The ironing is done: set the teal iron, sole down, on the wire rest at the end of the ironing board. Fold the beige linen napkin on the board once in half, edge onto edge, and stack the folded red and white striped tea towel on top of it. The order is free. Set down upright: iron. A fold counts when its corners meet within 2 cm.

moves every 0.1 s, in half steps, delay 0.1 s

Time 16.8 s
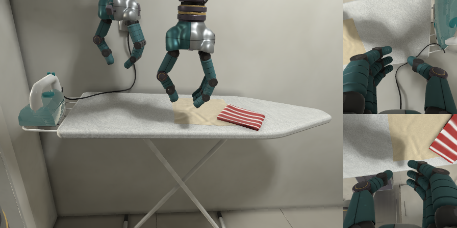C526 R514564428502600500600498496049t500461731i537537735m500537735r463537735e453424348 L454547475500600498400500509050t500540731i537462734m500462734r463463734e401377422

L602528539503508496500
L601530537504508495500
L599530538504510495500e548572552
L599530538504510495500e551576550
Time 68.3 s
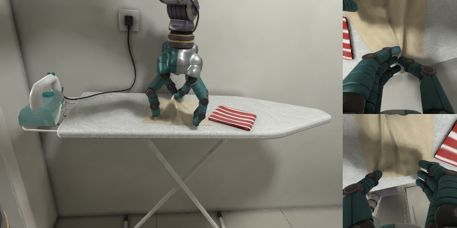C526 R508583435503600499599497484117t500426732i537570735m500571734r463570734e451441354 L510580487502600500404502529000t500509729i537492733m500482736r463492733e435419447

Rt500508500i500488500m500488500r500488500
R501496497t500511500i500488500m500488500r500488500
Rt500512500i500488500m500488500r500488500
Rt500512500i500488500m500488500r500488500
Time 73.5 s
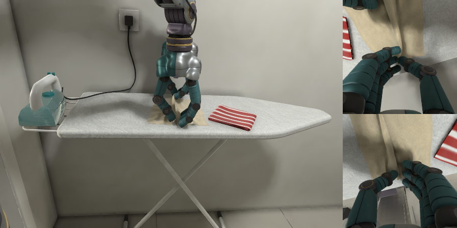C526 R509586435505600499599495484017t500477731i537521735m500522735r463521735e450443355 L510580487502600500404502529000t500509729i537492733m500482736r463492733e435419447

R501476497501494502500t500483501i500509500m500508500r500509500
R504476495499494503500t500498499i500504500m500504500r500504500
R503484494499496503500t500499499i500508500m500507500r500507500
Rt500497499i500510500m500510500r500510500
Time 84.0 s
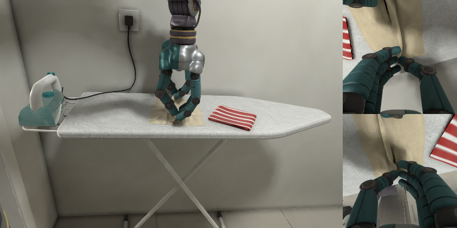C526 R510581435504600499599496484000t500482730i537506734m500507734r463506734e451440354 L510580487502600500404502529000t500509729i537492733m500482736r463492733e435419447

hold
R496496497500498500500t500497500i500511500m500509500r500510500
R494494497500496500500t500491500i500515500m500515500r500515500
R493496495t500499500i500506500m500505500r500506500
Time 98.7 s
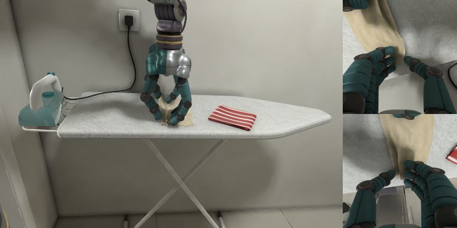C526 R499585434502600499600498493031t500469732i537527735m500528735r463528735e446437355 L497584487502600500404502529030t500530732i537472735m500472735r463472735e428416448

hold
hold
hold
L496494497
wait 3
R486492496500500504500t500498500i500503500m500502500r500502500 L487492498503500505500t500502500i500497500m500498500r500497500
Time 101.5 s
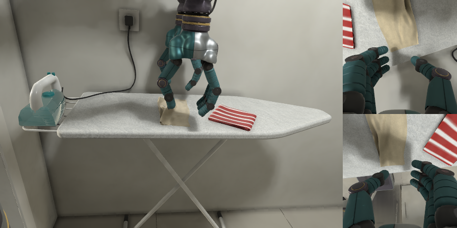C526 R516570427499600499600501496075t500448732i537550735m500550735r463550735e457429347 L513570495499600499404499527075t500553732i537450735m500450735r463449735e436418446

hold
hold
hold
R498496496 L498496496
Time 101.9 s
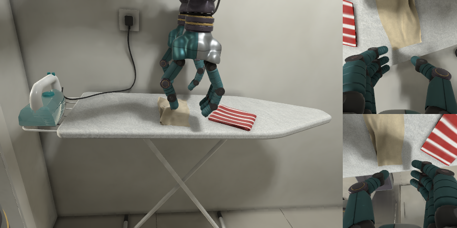C526 R518570426499600500600501497075t500447732i537550735m500550735r463550735e459429347 L515570496500600500404500527075t500553732i537450735m500450735r463449735e437419446

R499494494 L500496496t500503500i500498500m500498500r500498500
R497490481 L509496491t500508500i500492500m500492500r500492500
R497484463 L519494481500502500500t500513500i500487500m500487500r500487500
R496476441 L533492469500506500500t500517500i500483500m500484500r500484500
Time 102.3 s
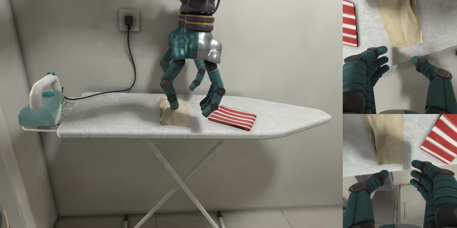C526 R518570424500600500600500497075t500447732i537550735m500550735r463550735e458428346 L517570495500600500404500527084t500557732i537445735m500445735r463445735e437419446

R496468423e490440476 L543492461502506499500t500518500i500482500m500483500r500483500
R494464408e490432469 L554492456502506499500t500519500i500482500m500482500r500482500
R492462400 L558494451502508499500t500519500i500482500m500482500r500482500
R496460398 L563492449499508498500t500520499i500482499m500482499r500482499
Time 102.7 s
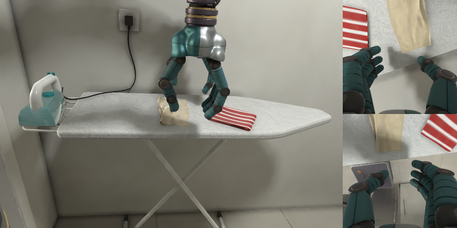C526 R517564408500600501600500497075t500447732i537550735m500550735r463550735e456413340 L526570488501600500405500531126t500578733i537423735m500424735r463424735e442419444

R496460398 L565492448499508498500t500516499i500483499m500482499r500482499e537524492
R495462396 L563492449502508499500t500518500i500483500m500482500r500482500
R493462397 L564494446502508499500t500514500i500487500m500487500r500487500
R495462396 L566492445501508497500t500507500i500493500
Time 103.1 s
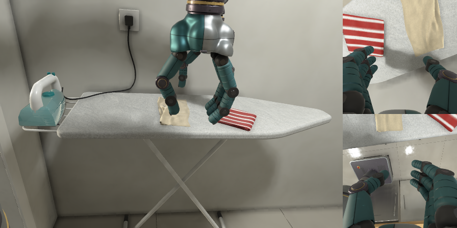C526 R516557388501600502600499497075t500447732i537550735m500550735r463550735e456396329 L539569477500600500407500537171t500599732i537401735m500400735r463400735e450422441

R496462398 L564490446501508497500t500505500
R496462398 L564492446501508497500
R495462401 L565492448501508497500
R494466408 L562494449501508497500t500501500
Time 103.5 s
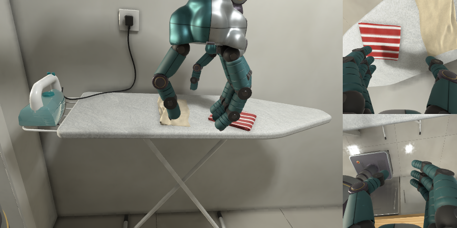C526 R515550367501600502600499497075t500447732i537550735m500550735r463550735e455383316 L553568467501600500409501542181t500606732i537397735m500397735r463397735e459424437

R496470419 L556494452501508497500
R497476438 L550492458501506497500
R498484458 L544494463499506498500
R499492480496500500500 L532494472
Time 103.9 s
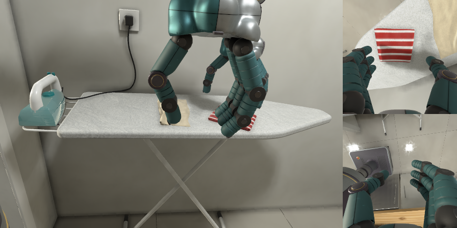C526 R514545353500600502600500497075t500447732i537550735m500550735r463550735e455375305 L565568457501600500411501546182t500607732i537397735m500397735r463397735e467428432

L523496479501504497500
L510496488
hold
R498496496
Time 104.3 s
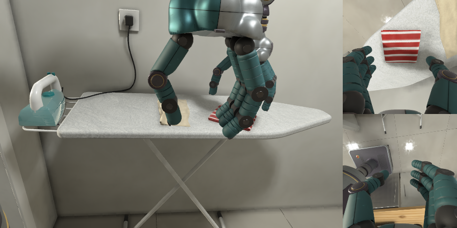C526 R514544351500600500600500497075t500447732i537550735m500550735r463550735e454374304 L569568454502600500412501548182t500607732i537397735m500397735r463397735e471429430

hold
L498498496
L498512496
L496528497498498501500e511540508
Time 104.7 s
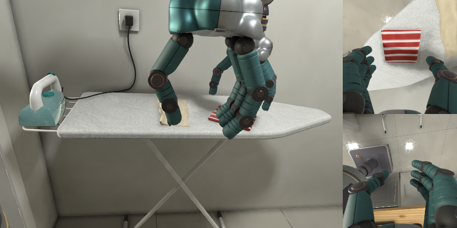C526 R514544351500600500600500497075t500447732i537550735m500550735r463550735e454374305 L569568454502600500412502548182t500607732i537397735m500397735r463397735e471429430

L496542497
L496544497500498500500
R498496496 L495540496
L496532497
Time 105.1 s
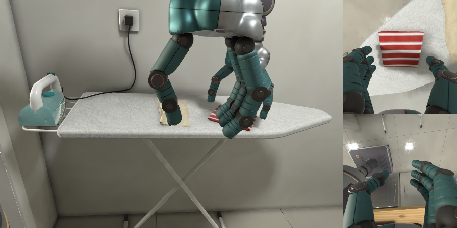C526 R514544351500600500600500497075t500447732i537550735m500550735r463550735e454374305 L569577454501600499412501547182t500607732i537397735m500397735r463397735e472435431

L496528497
L496528497
L497526499
L499522498
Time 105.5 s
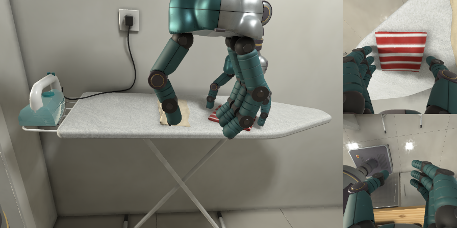C526 R514544351500600500600500497075t500447732i537550735m500550735r463550735e454374305 L569584454501600499412501547182t500607732i537397735m500397735r463397735e474439431

L499512498
hold
hold
Lt500498500
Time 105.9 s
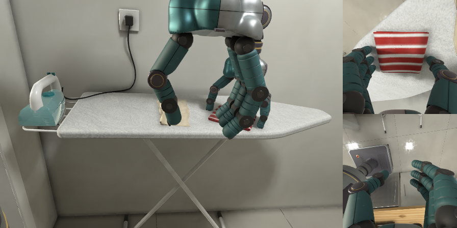C526 R514544351500600500600500497075t500447732i537550735m500550735r463550735e454374305 L569586454501600500412501547183t500607732i537397735m500397735r463396735e475441431

L496502497t500496500i500503500m500503500r500503500
L496498497t500494500i500505500m500505500r500505500
L496492497t500491500i500508500m500508500r500508500
Lt500488501i500511500m500511500r500512500
Lt500490500i500511500m500511500r500511500
L498494496t500492500i500505500m500505500r500506500
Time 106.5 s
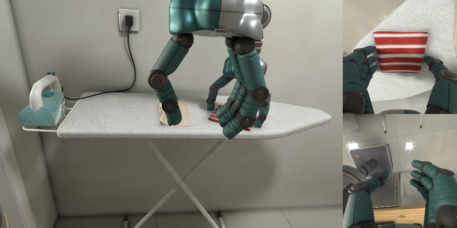C526 R514544351500600500600500497075t500447732i537550735m500550735r463550735e454374305 L569586454501600500412501547167t500600731i537405734m500405734r463405734e474440431

Lt500496500i500504500m500504500r500501500
Lt500503501i500501500m500501500r500502500
Lt500502502i500502501m500502501r500503501
Lt500498501i500505500m500505500r500506500
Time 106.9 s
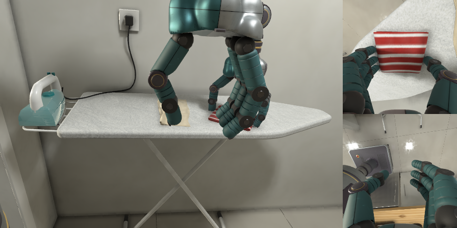C526 R514544351500600500600500497075t500447732i537550735m500550735r463550735e454374305 L569585454501600499412502547159t500597731i537410734m500410734r463409734e474440431

Lt500495500m500506500
Lt500495500r500505500
Lm500503501
Lt500493502
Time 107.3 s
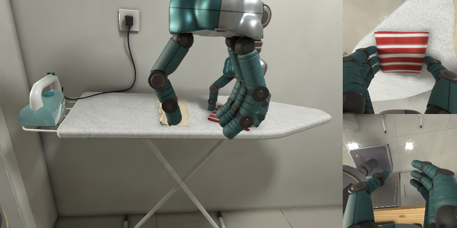C526 R514544351500600500600500497075t500447732i537550735m500550735r463550735e454374305 L569585454501600499412502547158t500599732i537413734m500413734r463412734e474440431

L499492498
L499490498t500493501m500503500
L499486498i500503501
L498486496
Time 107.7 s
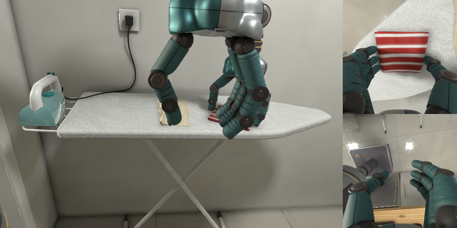C526 R514544351500600500600500497075t500447732i537550735m500550735r463550735e454374305 L569585454501600499412502547158t500599732i537413734m500412735r463412734e474440431

L498484496t500494501
L498486496
L498486496
L498486496t500493500i500504500m500505500r500505500
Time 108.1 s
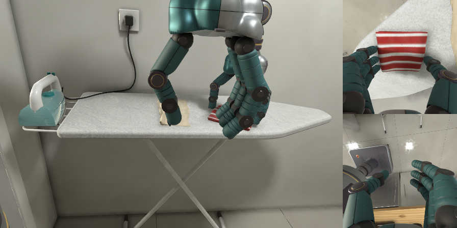C526 R514544351500600500600500497075t500447732i537550735m500550735r463550735e454374305 L569583454502600499412502547156t500597732i537414735m500413734r463413734e474438431

L499486498
L499486498i500504500
L499486498t500495501r500503501
L499486498t500494501i500504500m500504501r500505501
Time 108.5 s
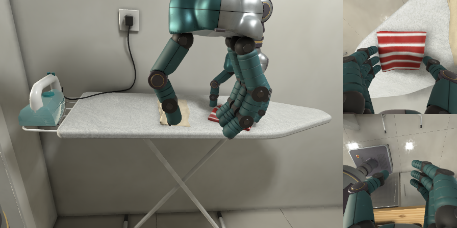C526 R514544351500600500600500497075t500447732i537550735m500550735r463550735e454374305 L569580454501600499412502547150t500594732i537416735m500416734r463416734e473437431

L498486496t500493501i500504500m500505501
L496488497i500504500m500504500r500504500
L497488499t500494500i500504500m500503500r500504500
L499490498t500494500i500504500m500503500r500504500
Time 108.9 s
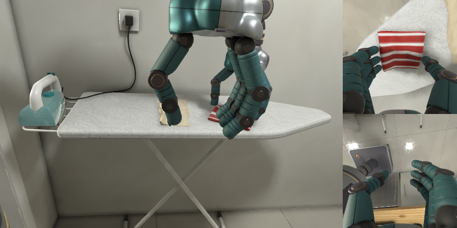C526 R514544351500600500600500497075t500447732i537550735m500550735r463550735e454374305 L569578454502600499412502547142t500590732i537420735m500420735r463420735e473436431

L499488498i500504500m500504500r500504500
L498488496t500495500i500504500m500504500r500504500
L498488496t500494500i500504500m500504500r500504500
L499488498t500494500i500504500m500504500r500505500
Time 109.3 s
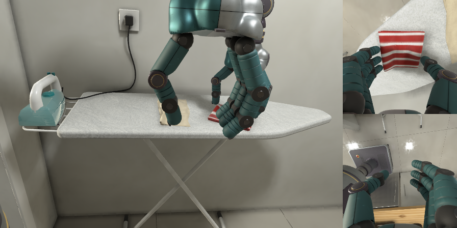C526 R514544351500600500600500497075t500447732i537550735m500550735r463550735e454374305 L569577454501600499412502547134t500586732i537424735m500424735r463424735e473435431

L499490498i500504500m500504500
L499490498t500495500i500504500m500504500r500504500
L496490497t500495500i500504500m500504500r500504500
L496490497t500495500i500504500m500504500r500504500
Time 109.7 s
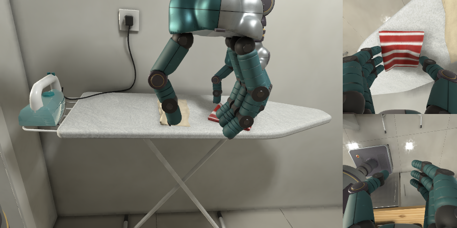C526 R514544351500600500600500497075t500447732i537550735m500550735r463550735e454374305 L569576454501600499412502547126t500582732i537429735m500428735r463428735e473434431

L496490497t500495500i500504500m500504500r500504500
L499492498t500495500i500504500m500504500r500504500
L499492498m500504500r500504500
L498492496t500496500i500503500m500504500r500504500
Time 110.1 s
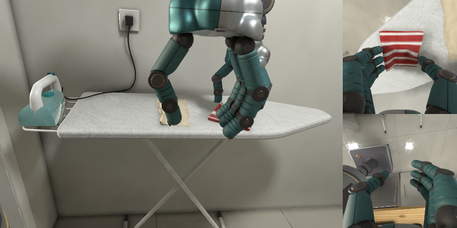C526 R514544351500600500600500497075t500447732i537550735m500550735r463550735e454374305 L569574454502600499412502547116t500577732i537433735m500433735r463433735e472433431

L496490497t500496500i500503500m500504500r500504500
Lt500496500i500504500
L499492498t500495500i500504500m500504500r500504500
L499494498t500495500i500505500m500504500r500504500
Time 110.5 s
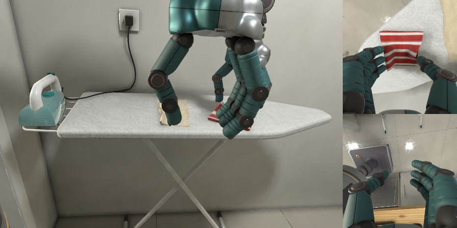C526 R514544351500600500600500497075t500447732i537550735m500550735r463550735e454374305 L569574454502600499412502547108t500573732i537437735m500437735r463437735e472432430

L499494498m500504500r500504500
L496494497t500492500i500505500m500505500r500505500
Lt500501500i500505500m500505500r500500499
L499492498t500502500i500505500m500505500r500499500
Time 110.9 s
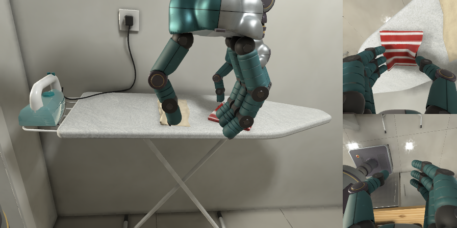C526 R514544351500600500600500497075t500447732i537550735m500550735r463550735e454374305 L569573454501600499412502547099t500568732i537441735m500441735r463441735e472432430

Li500505500m500505500
L498492496t500499500i500500499m500500499r500500501
Lt500495500i500500499m500500499r500502500
Lt500498500i500502500m500503500
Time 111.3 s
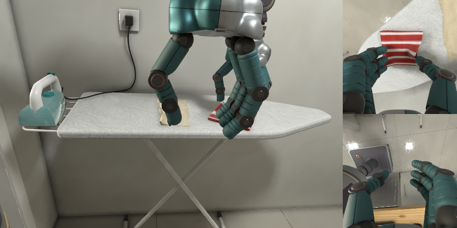C526 R514544351500600500600500497075t500447732i537550735m500550735r463550735e454374305 L569573454501600499412502547095t500569732i537447734m500446735r463440735e472432430

Lt500493500r500505500
L499496498t500489500i500504501m500504501r500505500
Lt500494500i500503500m500503500r500505500
L499494498t500503500r500505500
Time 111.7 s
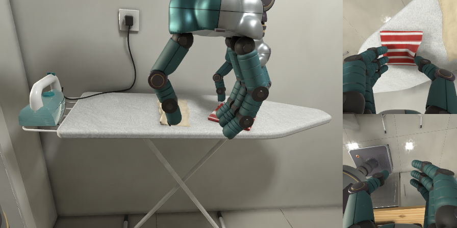C526 R514544351500600500600500497075t500447732i537550735m500550735r463550735e454374305 L569572454501600499412502547086t500562732i537449734m500449735r463444735e472432430

Lr500505500
Lt500496500i500501500m500501500r500501500
Lt500491500i500502500m500502500
hold
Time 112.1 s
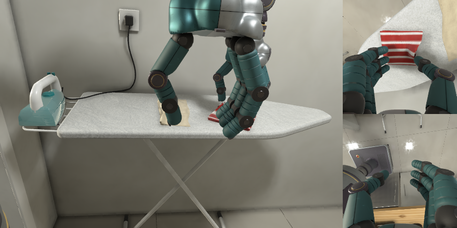C526 R514544351500600500600500497075t500447732i537550735m500550735r463550735e454374305 L569572454501600499412501547085t500563732i537450734m500451735r463449735e472432430

Li500502500m500502500r500501500
L498498496t500495500i500503500m500503500r500503500
Lt500496500i500503500m500504500
Lt500496499i500503499r500503499
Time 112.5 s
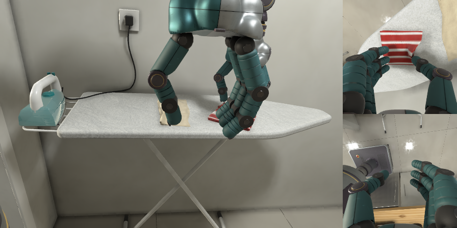C526 R514544351500600500600500497075t500447732i537550735m500550735r463550735e454374305 L569572454501600499412501547074t500555732i537453734m500453735r463449735e472432430

Li500503500m500503500
Lt500496500i500503500m500503500r500503500
L498496496t500497500i500503500
Lt500497500m500502500r500503500e499516507
